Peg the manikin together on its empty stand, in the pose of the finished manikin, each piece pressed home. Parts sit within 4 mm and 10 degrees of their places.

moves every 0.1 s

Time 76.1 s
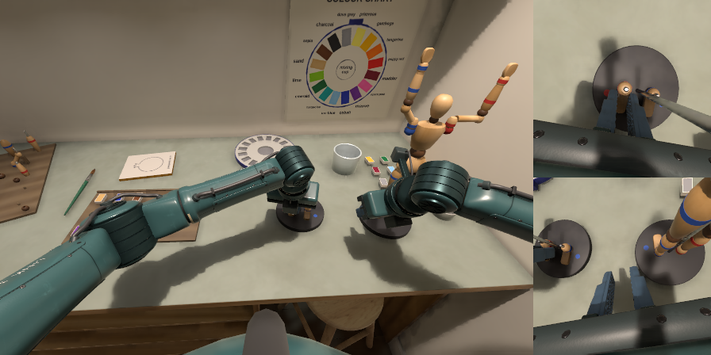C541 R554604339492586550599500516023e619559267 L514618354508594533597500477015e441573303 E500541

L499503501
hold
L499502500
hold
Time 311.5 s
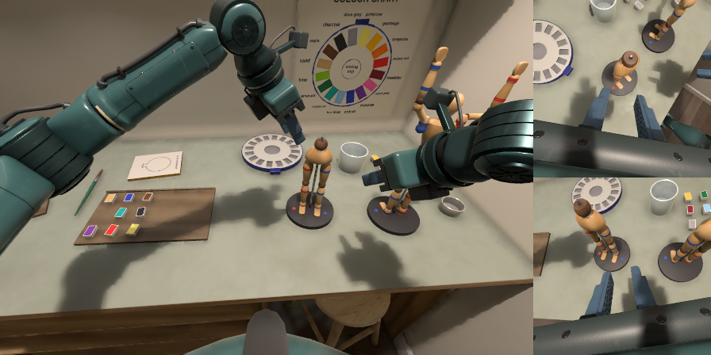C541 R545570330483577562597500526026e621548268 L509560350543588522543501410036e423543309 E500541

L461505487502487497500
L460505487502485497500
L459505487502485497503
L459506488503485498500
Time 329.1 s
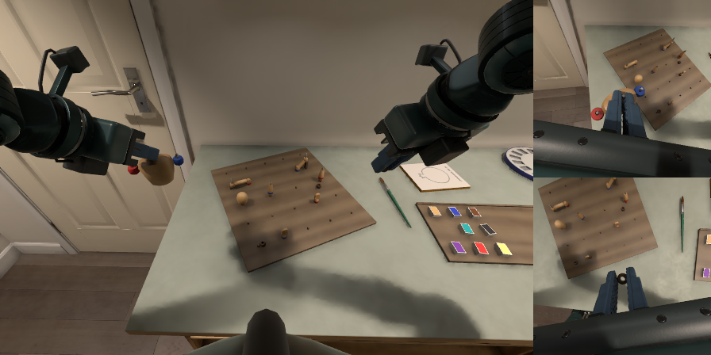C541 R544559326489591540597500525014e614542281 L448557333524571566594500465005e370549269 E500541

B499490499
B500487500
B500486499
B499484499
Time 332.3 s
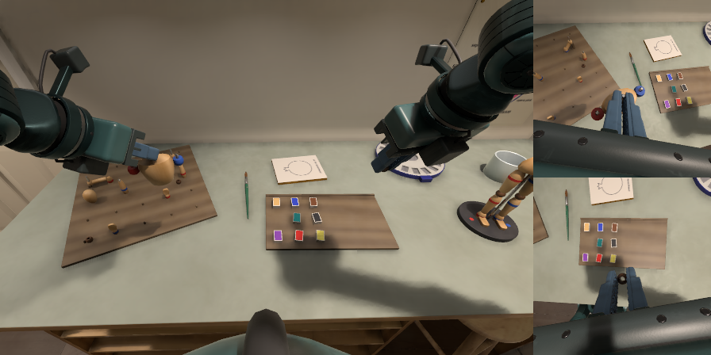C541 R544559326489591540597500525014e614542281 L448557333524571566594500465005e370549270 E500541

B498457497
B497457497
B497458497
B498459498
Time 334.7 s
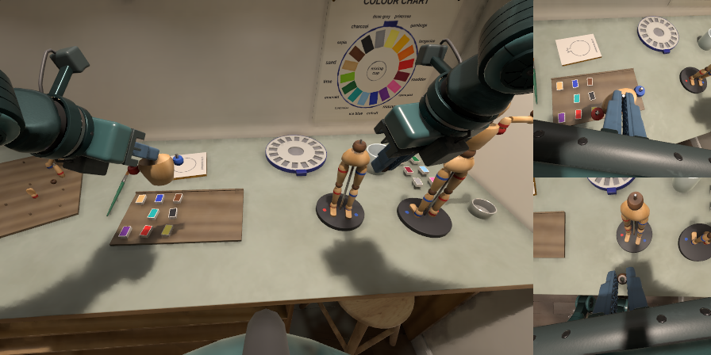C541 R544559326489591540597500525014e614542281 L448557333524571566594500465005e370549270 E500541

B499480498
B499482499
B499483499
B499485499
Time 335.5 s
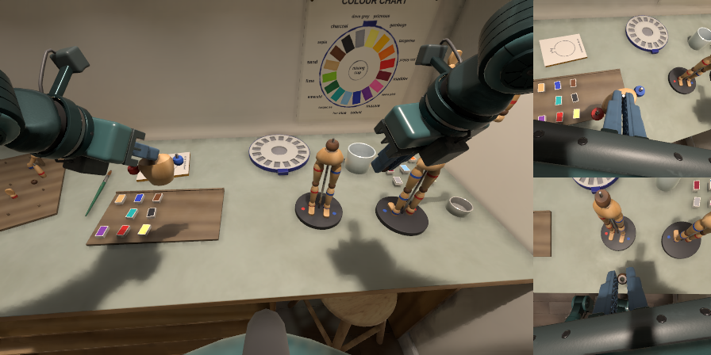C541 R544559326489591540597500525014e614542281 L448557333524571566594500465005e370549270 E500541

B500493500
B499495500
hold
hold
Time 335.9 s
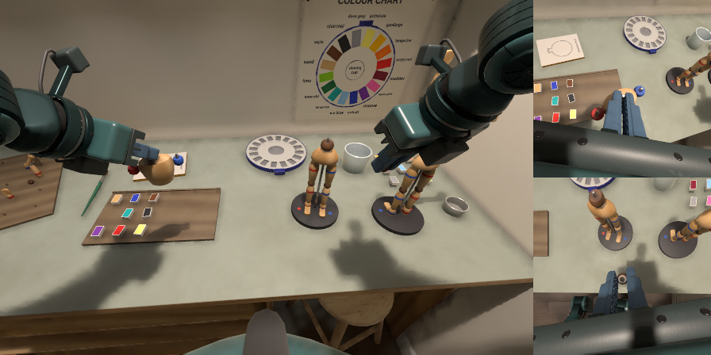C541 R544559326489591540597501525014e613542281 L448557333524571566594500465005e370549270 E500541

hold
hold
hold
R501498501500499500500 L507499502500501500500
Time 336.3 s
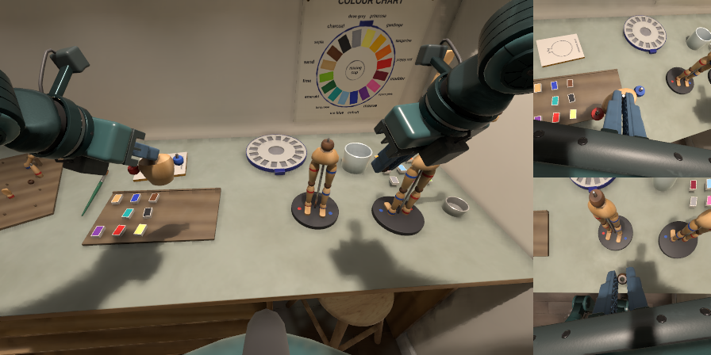C541 R544559326489591540597500525014e614542281 L448557333524571566594500465005e370549270 E500541

R501497502500498500500 L514498504500503500500
R501495502500498500500 L518497505500504500500
R501495501500498500500 L518497505500504500500
R501495501500497500500 L519496505500504500500
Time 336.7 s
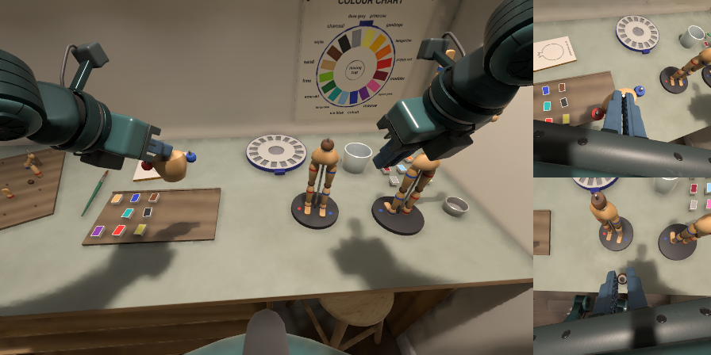C541 R544558327488591540596500527014e614541281 L454556334527571565592500461005e375550276 E500541

R501495502500497500500 L520496505500504500500
R501495502500497500500 L521495505500504500500
R501494502500497500500 L521495506501505500500
R501494503500497500500 L523494507501505500500
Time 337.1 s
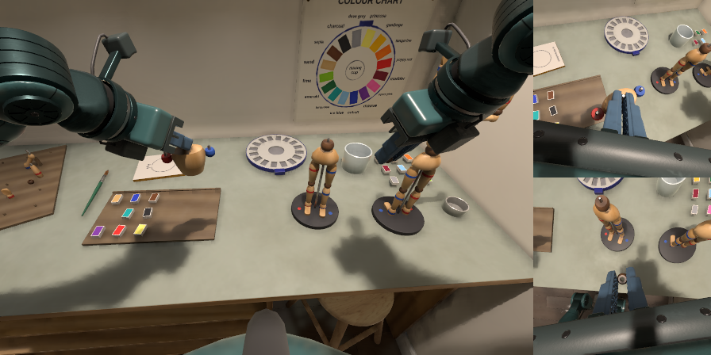C541 R545555328486591539595500532014e614541281 L464554337531571563589501455005e381550284 E500541

R501494504500497500500 L525495507500505500500
R501493503500497500500 L527495507500505500500
R502492503500496500500 L526495508500506500500
R502492503500496500500 L526494507500506500500
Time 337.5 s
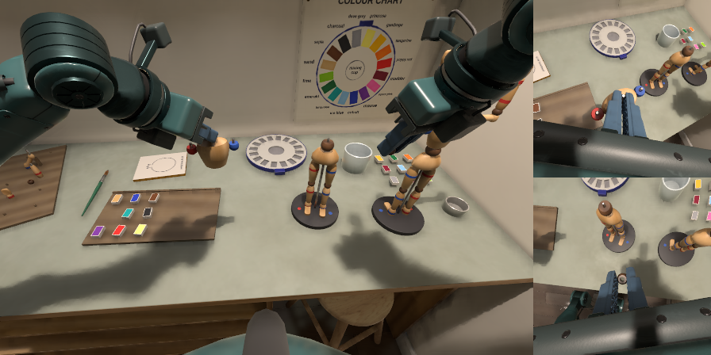C541 R545552329485591538593500537014e613540281 L474552340536571561586501448005e389550292 E500541

R502493503500496500500 L527494507500506499500
R502493503500496500500 L530494507500506499500
R502493503500496500500 L531493508500507500500
R501492503500496500500 L532493507501507500500
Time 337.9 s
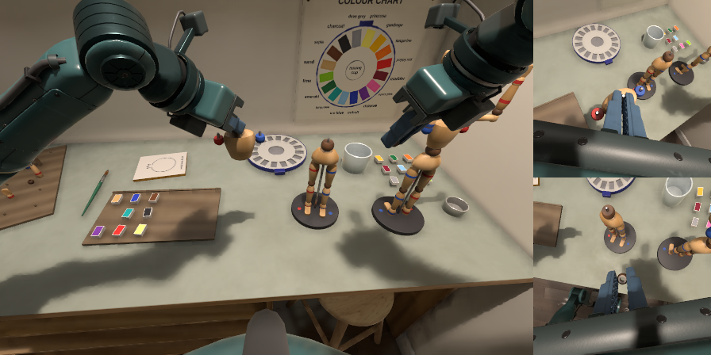C541 R546549330482591537591500542014e613539281 L487549343542571557580500441005e399549299 E500541

R501492503500496500500 L532493507501507500500
R501492504500496500500 L531493508500506500500
R502492504500496500500 L531495508500506500500
R502492504500496500500 L530496508500506500500e522493510
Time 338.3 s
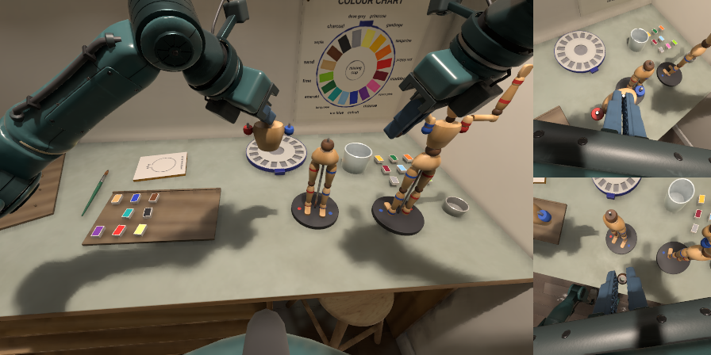C541 R547546332480591536588501548014e613538282 L500547346547571552574501433005e410547305 E500541

R501492503501496500500 L529495508500506499500e520493508
R501492503501496500500 L528494507500506499500
R502492502500497500500 L528495506500506500500
R502493502500497500500 L526496506500506500500
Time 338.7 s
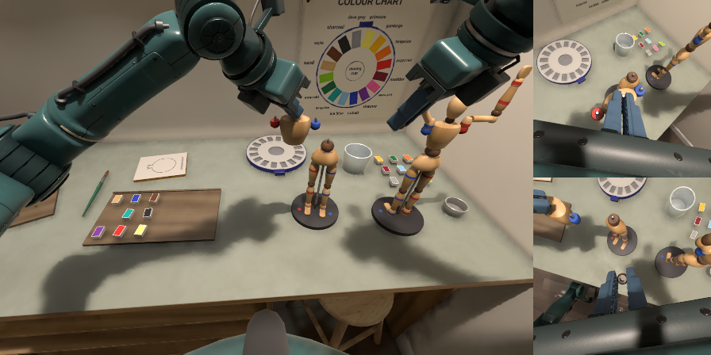C541 R547543333478591535585500552014e612537283 L512545349551571548568500427005e419544308 E500541

R502493502500497500500 L524496507500505500500
R501494502500497500500 L521497507501505500500
R501494503500497500500e500492499 L520498508501504500500
R500494503500497500500e501491498 L519501509500503499500
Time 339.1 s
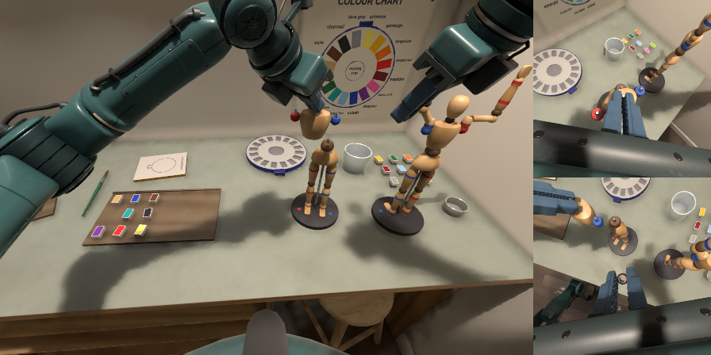C541 R548540334477591534583500556014e612535283 L522544352554571544563501422005e427542310 E500541

R501494502500497500500e501492498 L518503510500502499500
R501495502500497500500 L515505510
R501495502 L514506510
R500495501500498500500 L512508509
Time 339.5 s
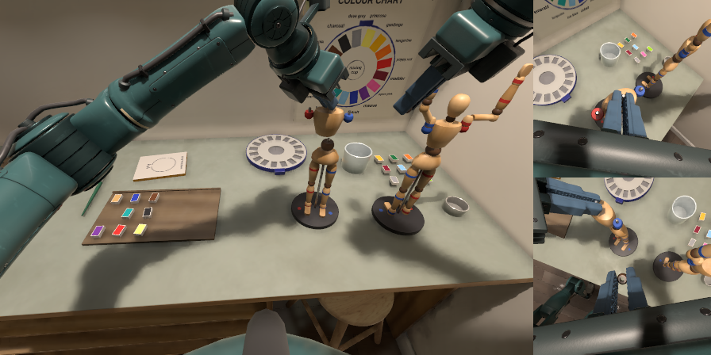C541 R548538335475591533581500559014e612533283 L528546356556571543561500421005e434542311 E500541

R501495501500498500500 L511508508
R501496501500498500500 L506505505
hold
hold
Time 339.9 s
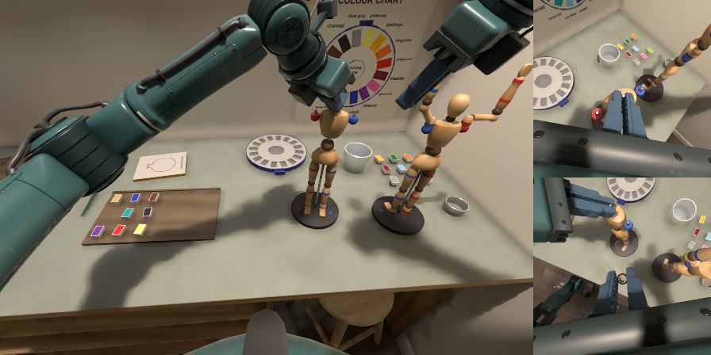C541 R548536335475591532579500561014e612532283 L531548358556571543561500421005e437543311 E500541

hold
hold
L500500501
L500501501
hold
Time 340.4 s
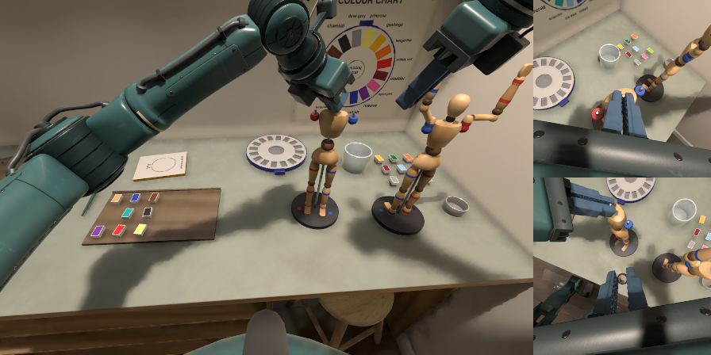C541 R548536335475591532579500561014e612532283 L531548358556571543561500421005e437543311 E500541

hold
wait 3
L499500500
L498500500
L498502500
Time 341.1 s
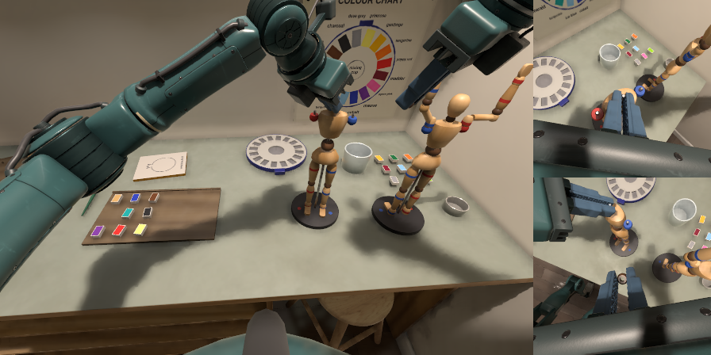C541 R548536335475591532579500561014e612532283 L531548358556571543561500421005e436543311 E500541

L499503500
L500503500
L500503500
L500503500
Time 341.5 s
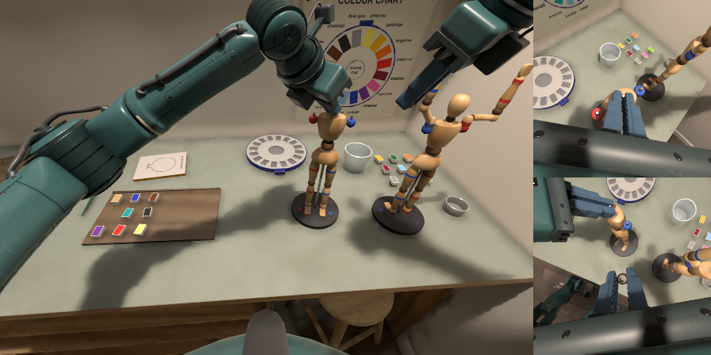C541 R548536335475591532579500561014e612532283 L531549358556571543561500421005e436544311 E500541

L500503500
L500503500
L499503500
L499503500
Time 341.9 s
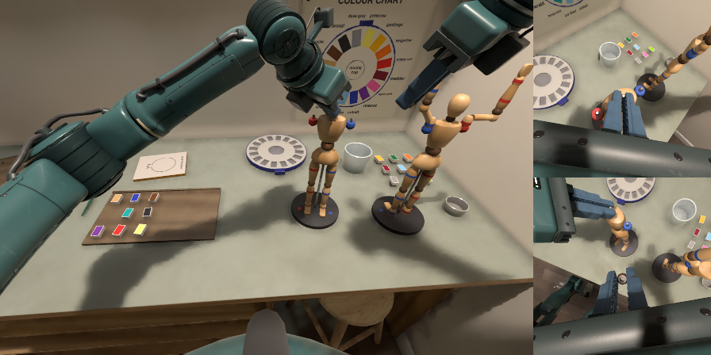C541 R548536335475591532579500561014e612532283 L531551358556571543561500421005e436545311 E500541

hold
L500503500500500501500
L501504500
hold
L500504500
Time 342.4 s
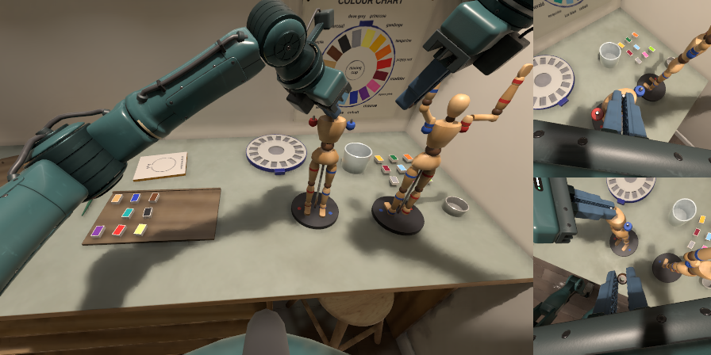C541 R548536335475591532579500561014e612532283 L531551358556570544561500421005e436545311 E500541

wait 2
L500502500
L500500501
L500499500
L500497500
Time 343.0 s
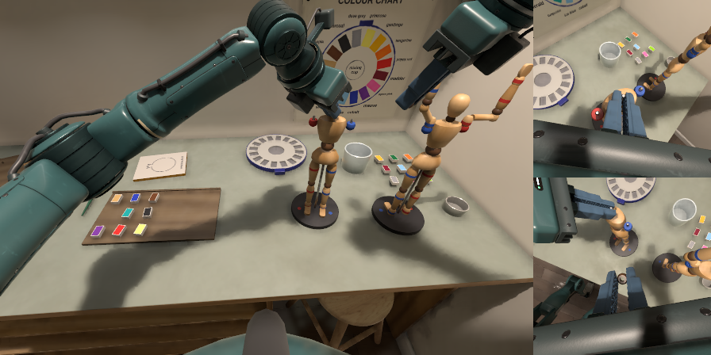C541 R548536335475591532579500561014e612532283 L531551358556571543561500421005e436545311 E500541

L500496500
hold
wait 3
L500498500
L500499500501500499519
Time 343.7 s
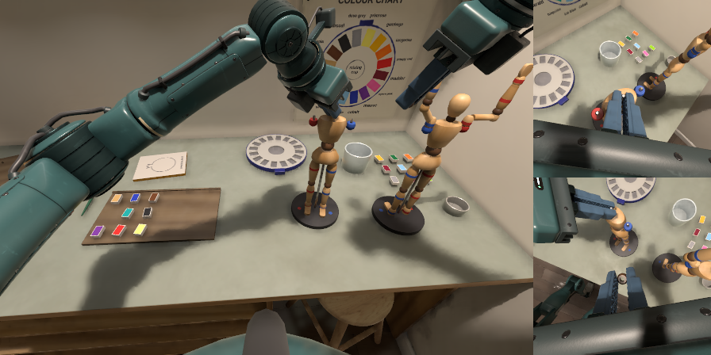C541 R548536335475591532579500561014e612532283 L531551358555572543561500421005e436544311 E500541

hold
hold
hold
hold
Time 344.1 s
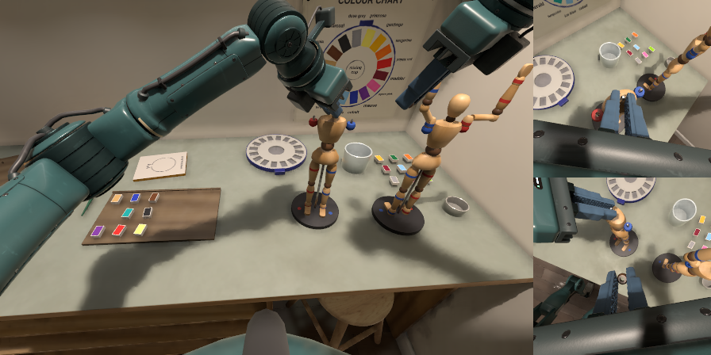C541 R548536335475591532579500561014e612532283 L531550359556571543561500421014e436544311 E500541

hold
hold
hold
hold
hold
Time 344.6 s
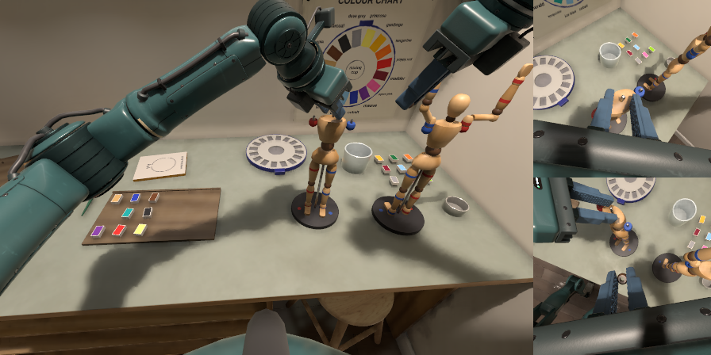C541 R548536335475591532579500561014e612532283 L531551359556571544561500421024e436545311 E500541

L493498495
L486495490
L482493487
L481494488499499501500
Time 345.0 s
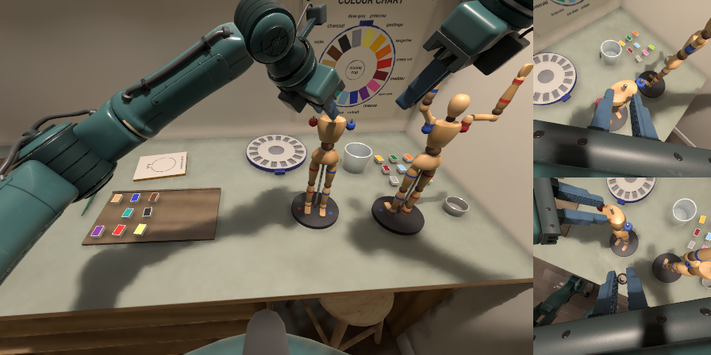C541 R548536335475591532579500561014e612532283 L526549355556571544561500421024e431545310 E500541

L479496489499497501500e481497498
L476498490499496501504e479498497
L473501490499496500500e476502495
L471502490499495500500
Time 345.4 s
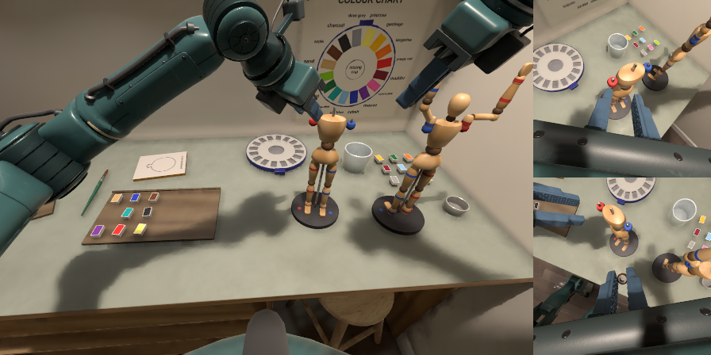C541 R548536335475591532579500561014e612532283 L516548351553572546565500424028e422545309 E500541

L468503490499494501497
R500501500 L465503490499494501500
L462503490499493501500
L461503490498493501500
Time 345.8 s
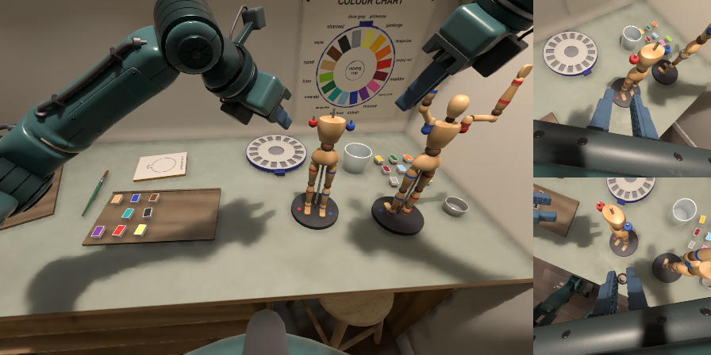C541 R548537335475591532579500561014e612532283 L504550347549572549571500430025e410547305 E500541

L461504490498493501500
L461504490498493501500
L462503489499493501504
L462501488499493501500
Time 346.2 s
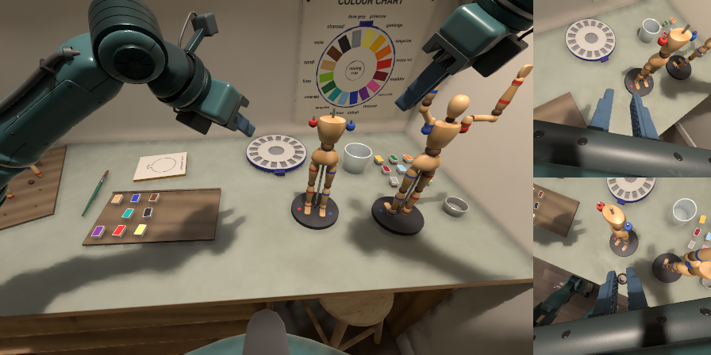C541 R548537335475591532579500561014e612532283 L485551343542574553579499438028e398549299 E500541

L464502489499493502500
L465503491498494502500
L467502491498494501500
L468501490499494501500
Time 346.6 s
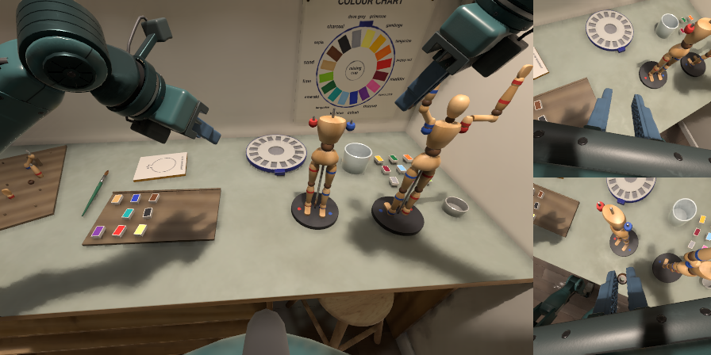C541 R548537335475591532579500561014e612532283 L470552338536576555584500446029e387549291 E500541

L470502490499495501503e477496478
L472502492499495501500
L475501494499495500495
L477501495499495500500
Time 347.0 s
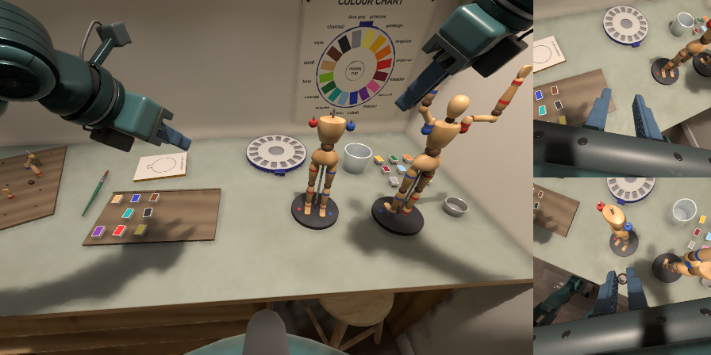C541 R548537335475591532579500561014e612532283 L459552335531576557588500453028e379548282 E500541

L478501495499496501500
L481501495499497501500
L488501496
L496501498500499500500
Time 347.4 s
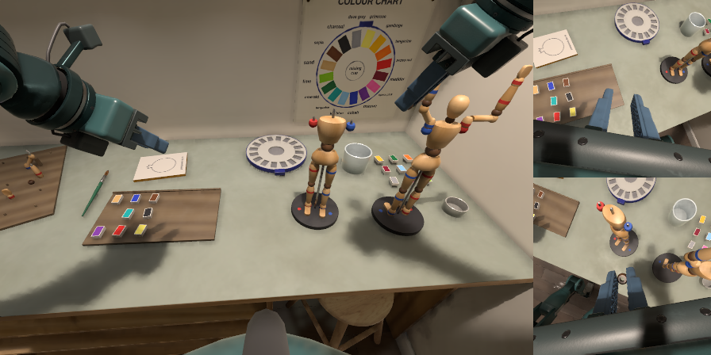C541 R548537335475591532579500561014e612532283 L451553333528577557590500457027e374547276 E500541

hold
hold
R496501504
R493503509
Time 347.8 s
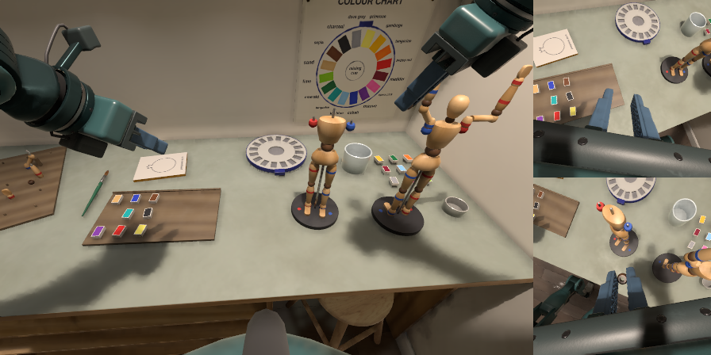C541 R548537336475591532579500561014e611532283 L451553333527577557590500457027e374547276 E500541

R490504512
R489504513
R488505514
R487507515
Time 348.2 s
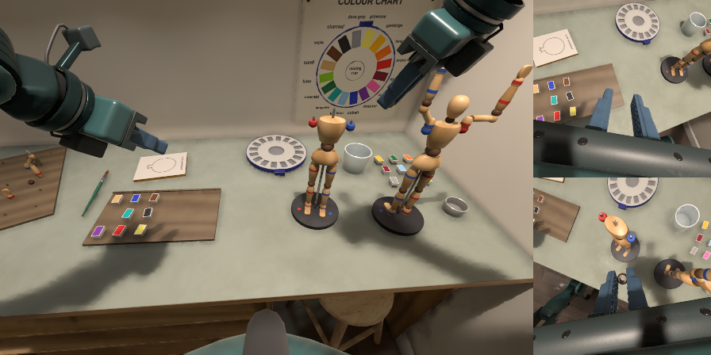C541 R544538340475591532579500561014e607533288 L451553333527577557590500457027e374547276 E500541

R486507518
R485506520
R485505520
R485505519
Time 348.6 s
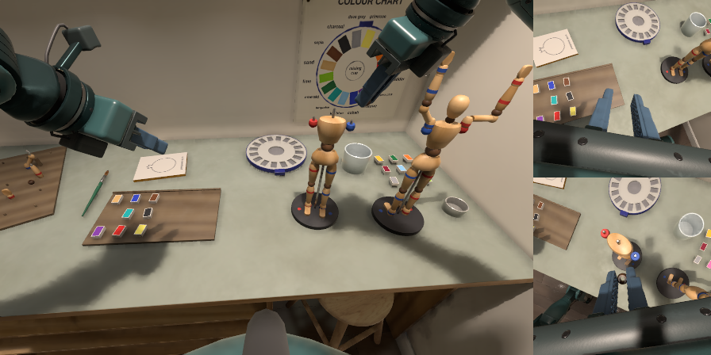C541 R537541349475591532579501561014e601533293 L451553333527577557590500457027e374547276 E500541

R486504518
R487505518
R489506516501500501500
R491507513
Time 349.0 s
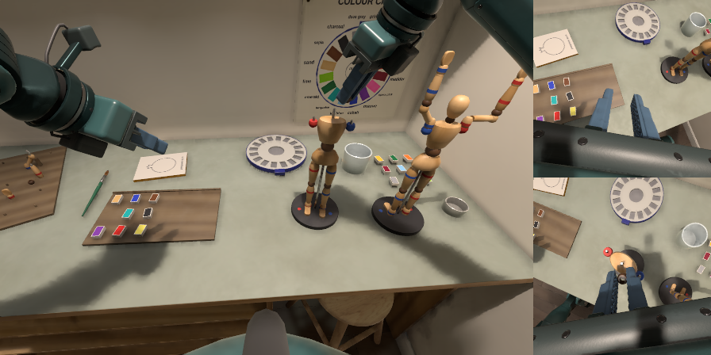C541 R532543357474591532579501561014e596533297 L451553333527577557590500457027e374547276 E500541

R492508510
R493508508
R496506505
R499502502
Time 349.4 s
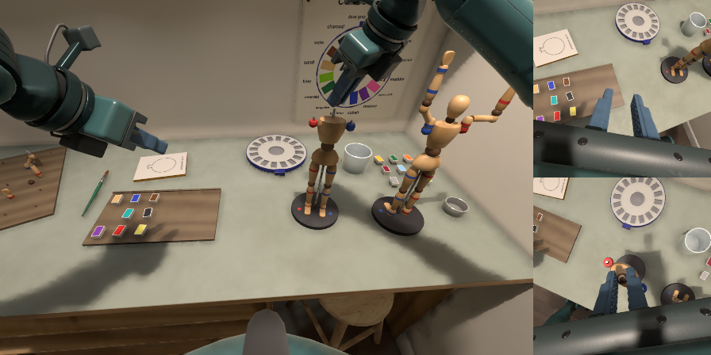C541 R529547360474591533579501561014e593534299 L451553333527577557590500457027e374547276 E500541

hold
hold
R500501500
R499502500
R499503499
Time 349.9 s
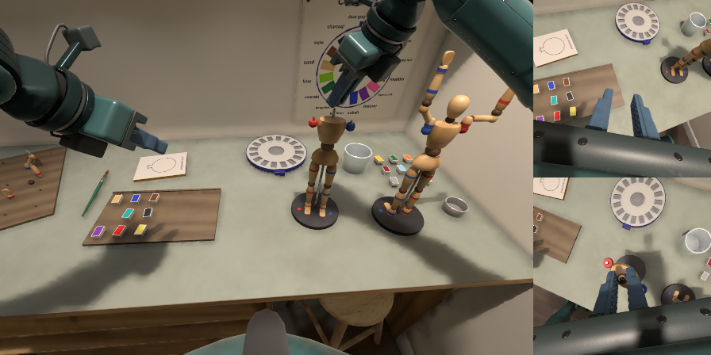C541 R529547360474591533579501561014e593535299 L451553333527577557590500457027e374547276 E500541

R499503499
hold
hold
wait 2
R501501501
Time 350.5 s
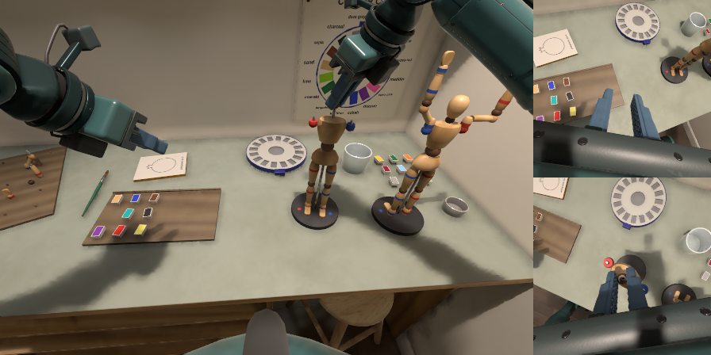C541 R529548360474591533579501561014e593535299 L451553333527577557590500457027e374547276 E500541

R501502501
R501503501
R501503500
R500503500
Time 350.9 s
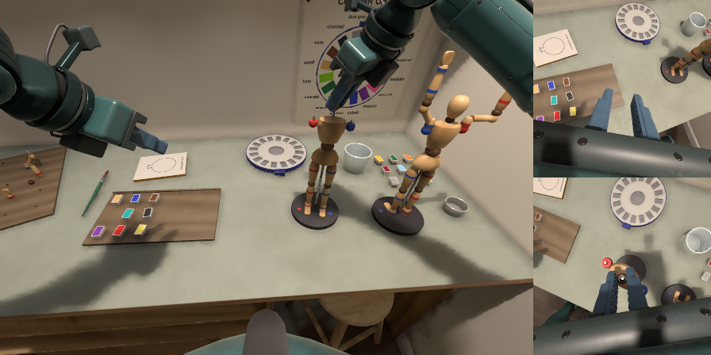C541 R529549360474591533579501561014e594536299 L451553333527577557590500457027e374547276 E500541

R500503500
R500503500
hold
hold
hold
